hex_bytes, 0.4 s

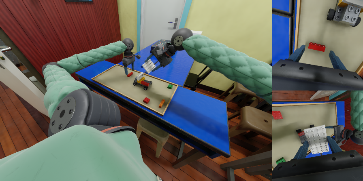R 87 269 518, -54 76 35, -64 -64 42, 63. L -55 412 695, 3 100 -2, -55 0 -83, 82. Camera 1217, 0 68 73, 100 0 0

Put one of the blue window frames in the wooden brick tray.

8008008008008008008489C289B5B8817AB883040B
